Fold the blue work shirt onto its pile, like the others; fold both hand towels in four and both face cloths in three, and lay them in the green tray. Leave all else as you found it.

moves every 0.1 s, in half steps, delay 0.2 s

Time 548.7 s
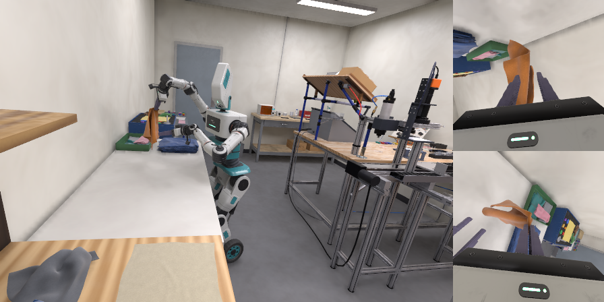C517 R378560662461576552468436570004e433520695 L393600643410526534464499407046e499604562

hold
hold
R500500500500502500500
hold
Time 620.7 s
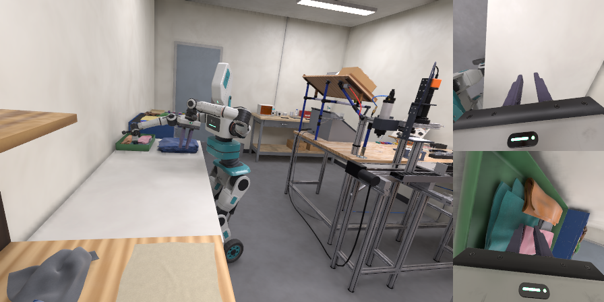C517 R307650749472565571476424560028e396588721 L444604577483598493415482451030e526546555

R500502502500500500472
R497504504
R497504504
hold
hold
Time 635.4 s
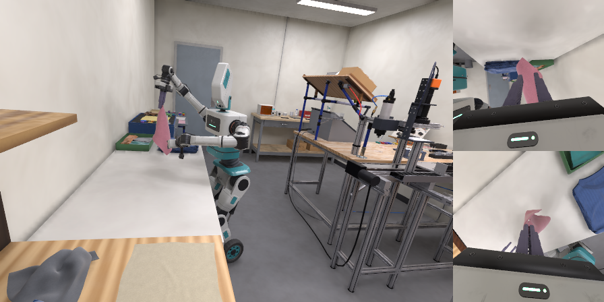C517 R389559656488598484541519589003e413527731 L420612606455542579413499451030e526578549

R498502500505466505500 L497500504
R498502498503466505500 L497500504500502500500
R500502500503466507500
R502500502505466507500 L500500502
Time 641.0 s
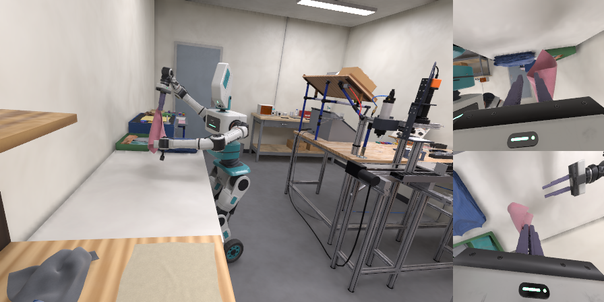C517 R389561654489598483478480404003e409532731 L405616624479532592402499478030e494586560

hold
R500500500
hold
hold
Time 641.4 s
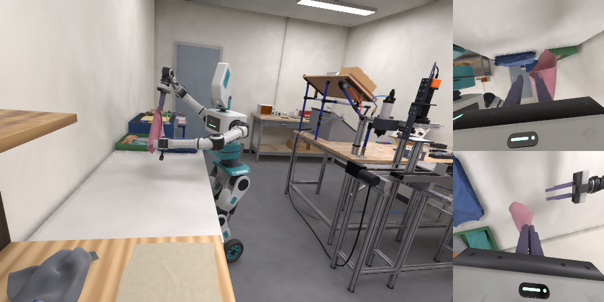C517 R389561655488598482486481403003e410531731 L405616624480532593402499479030e494586560

hold
hold
hold
hold
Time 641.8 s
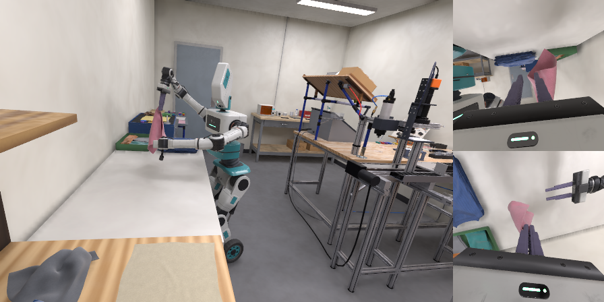C517 R389562655488598482485481403003e410531731 L405616624480532593402499479030e494586560

hold
hold
hold
hold
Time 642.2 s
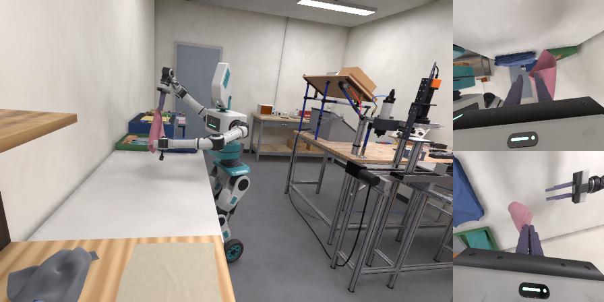C517 R389562654488598482485481403003e410531731 L405616624480532593402499479030e494586560

hold
hold
hold
hold
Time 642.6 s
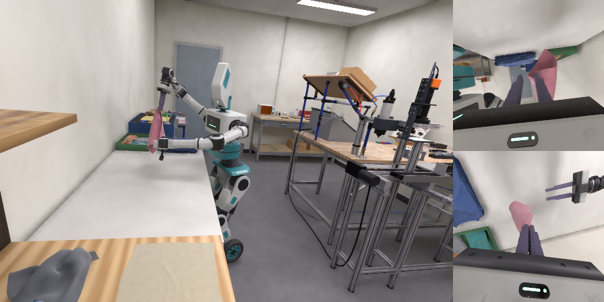C517 R389562654488598482485481403003e410531731 L405616624480532593402499479030e494586560

hold
hold
hold
hold
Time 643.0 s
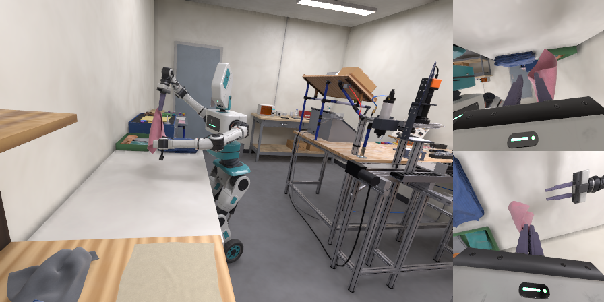C517 R389562654488598482485481403003e410531731 L405616624480532593402499479030e494586560

hold
hold
L491488505502504500496
L482476512502508500500
L473468522502512500500
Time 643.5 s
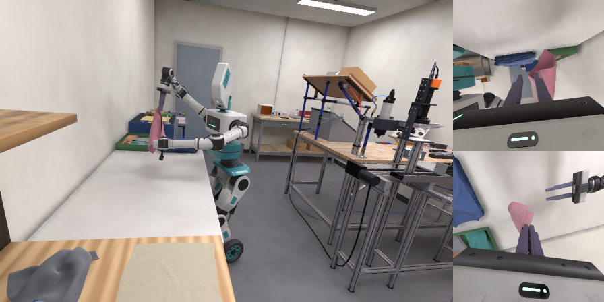C517 R389561654488598482485481403003e410531731 L405616624480532593402499479030e492586561

L469466530502516500506
L470470540504518501500
L473478549504518501500
L480488556502514500500
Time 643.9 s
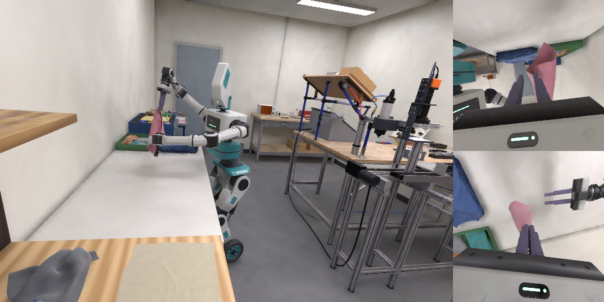C517 R389562654488598482485481403003e410531731 L399609630490530595401499490026e479583572

L484496556500510500500
L489500545500506500500
L495500532500504500500
L498502514
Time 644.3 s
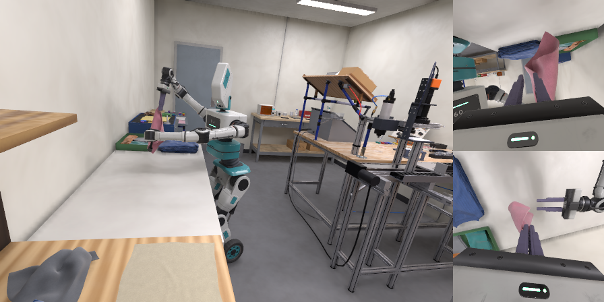C517 R389561655488598482485481403003e410531731 L394606641500529596400499500026e469583584

hold
L500500500
hold
hold
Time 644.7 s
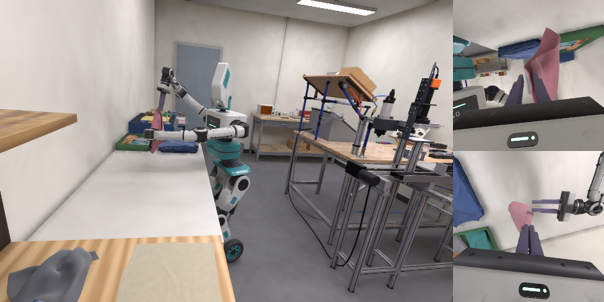C517 R389562654488598482485481403003e410531731 L394607644501529596400499502026e468583585

hold
hold
hold
hold
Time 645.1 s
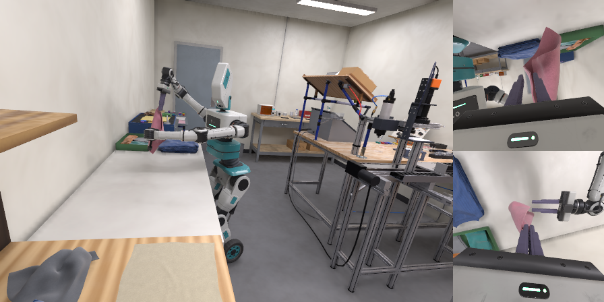C517 R389562654488598482485481403003e410531731 L394606644501529596400499501026e468583585

hold
hold
hold
hold
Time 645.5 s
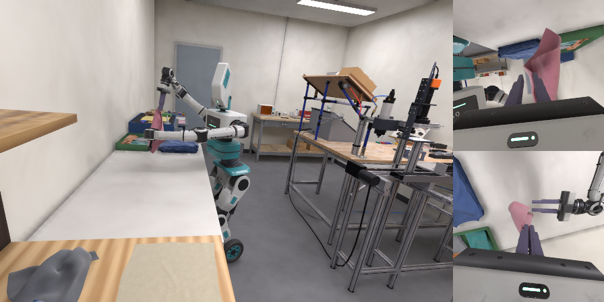C517 R389562655488598482485481403003e410531731 L394606644501529596400499501026e468583585

L495502505
L490504513
L493504519
L499504522
L501504520
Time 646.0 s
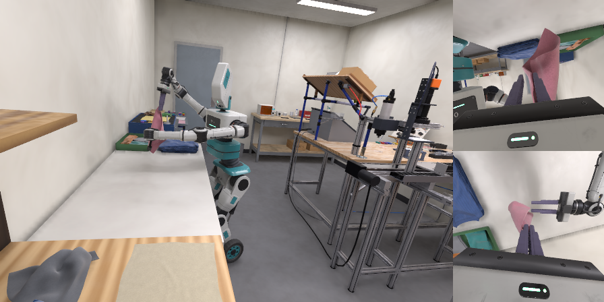C517 R389562655488598482485481403003e410531731 L393607646501529596400499502026e467583588

L502506516
L501504510
hold
hold
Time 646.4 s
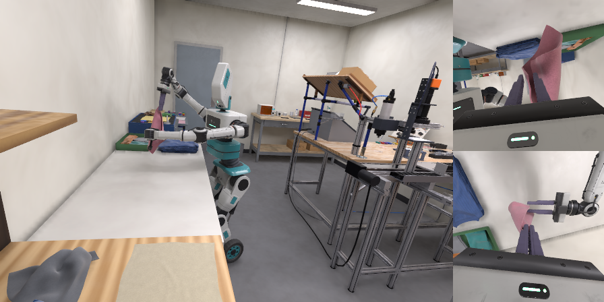C517 R389562655488598482485481403003e410531731 L393608650501529596400499502026e467584587

hold
L500500500500500500474
hold
hold
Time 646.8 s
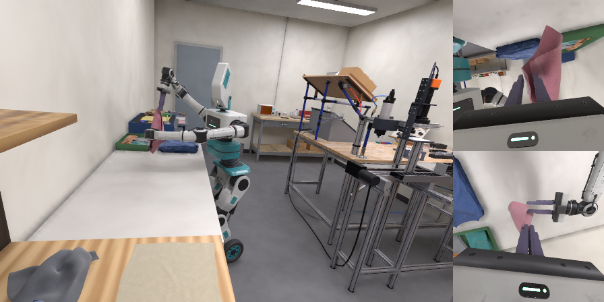C517 R389562655488598482485481403003e410531731 L393608651501529596400499501026e467584587

hold
hold
hold
hold
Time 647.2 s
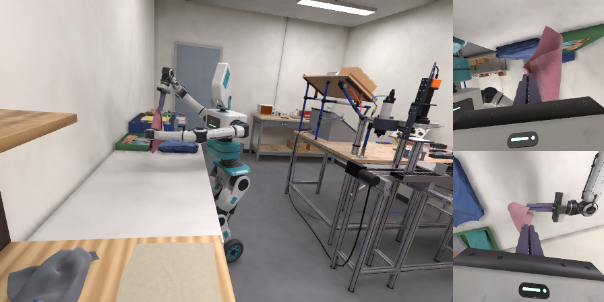C517 R389562655488598482485481403003e410531731 L393608650501529596400499501003e467584587

hold
hold
hold
hold
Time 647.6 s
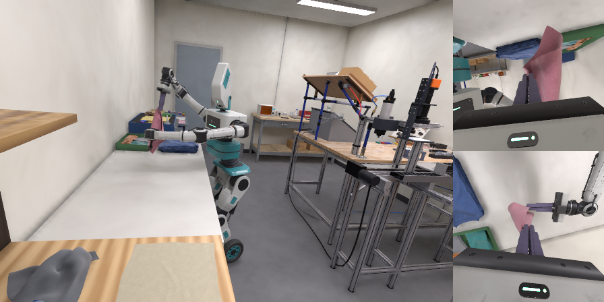C517 R389562655488598482485481403003e410531731 L393608651501529596400499501003e467584587

hold
hold
hold
hold
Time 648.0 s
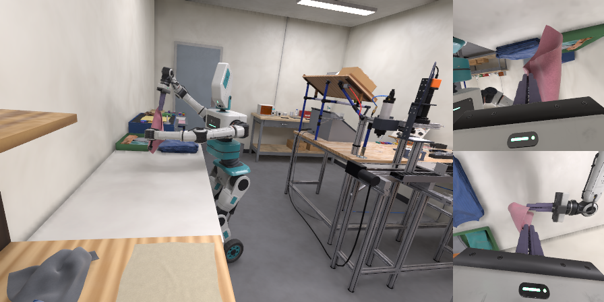C517 R389562655488598482485481403003e410531731 L393608650501529596400499501003e467584587

hold
hold
hold
hold
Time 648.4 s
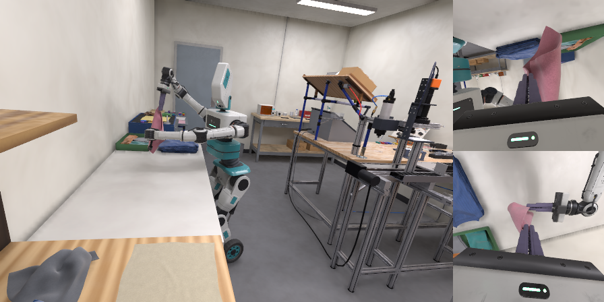C517 R389562655488598482485481403003e410531731 L393608650501529596400499501003e467584587

hold
hold
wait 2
R500500498498508498500 L503498494498498500500
R501500496496518497500 L506498489494496501500
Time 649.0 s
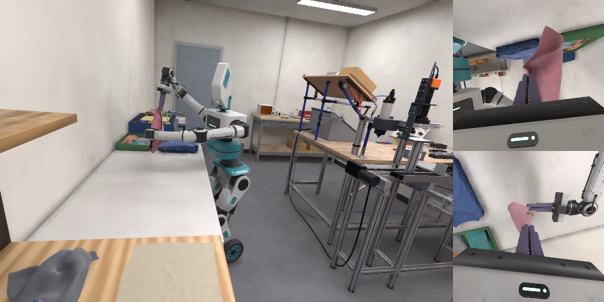C517 R389562654488598482485481403003e410531731 L393608650501529596400499501003e467584587

R499498496497526495500 L507496483492496501500
R499498496495530495500 L509496481490496501500
R499500496495532495500 L509496481490494501500
R499502496495534495500e508492503 L509496481490494501500
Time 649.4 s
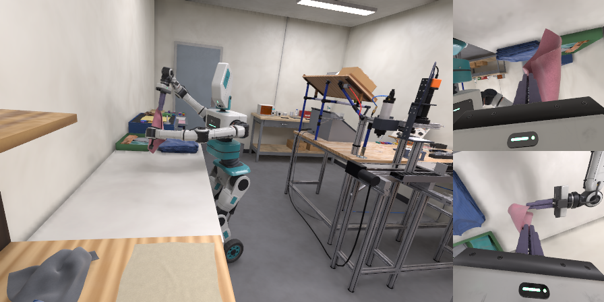C517 R388561654488598481467479408003e410531731 L394607647498534594400499498003e471581581

R499500496495534495500 L509494479490494499500
R499500496495534495500 L511494479490494499500
R499500496493534495500 L511496479490494501500
R499500494493534495500 L509494479490494501500
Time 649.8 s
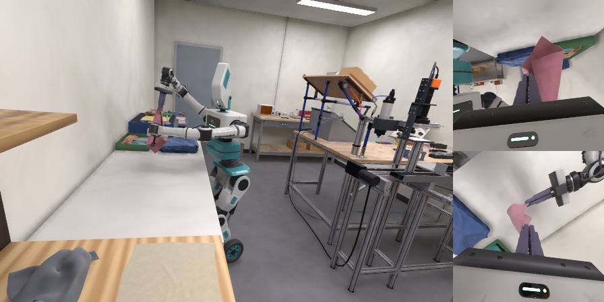C517 R388561653487597481444477420003e411530731 L396606643494541591400499494003e476577574

R497500495495534493500 L509494479490494501500
R499500496495534493500 L509494479490494501500e521474481
R499500496493534495500 L509494479490494499500e518470484
R499500496493534495500 L509492481490494499500e518472486
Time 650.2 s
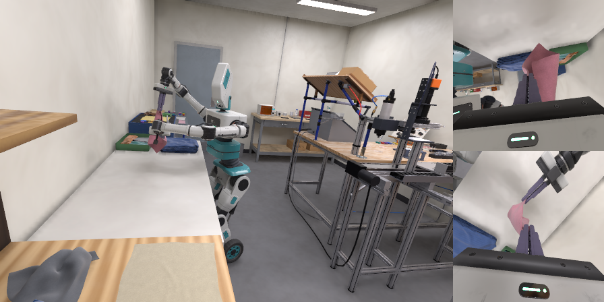C517 R387562652486597480424477439003e412529731 L399605638489548587401498489003e481573570

R499500496495532495500 L509494481488494500500e518476486
R499500496495532495500 L507494479488494500500e520480487
R501500494495534493500 L509492479490494501500
R499502496493534493500 L509492481490494501500
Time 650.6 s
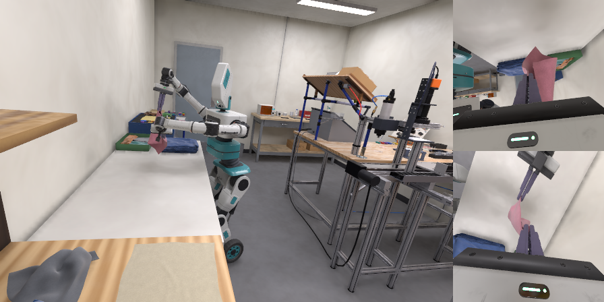C517 R387562651485597479411478461003e413528731 L400604634486556582401497485003e485567567

R499502496493534495500 L509492481490494501500
R499502496493534495500 L509492481490494499500
R499502496495532493500 L509492481490494499500
R499502496495532493500 L507492479490494501500
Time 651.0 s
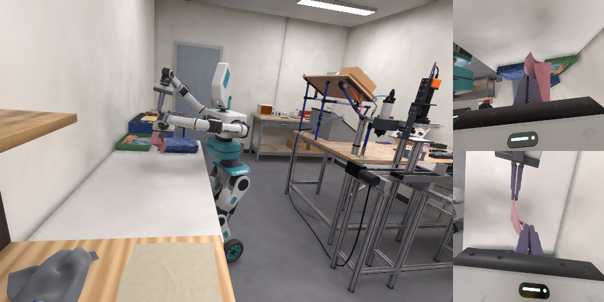C517 R386562650484596478403481487003e413527732 L402602629482562577402496480003e489563564

R499502496493534495500 L507492479490494501500
R499504496493534495500e508492503 L507492481490494501500
R499504496493534493500 L507492481490494501500
R499502494493532493500 L507490481488494498500
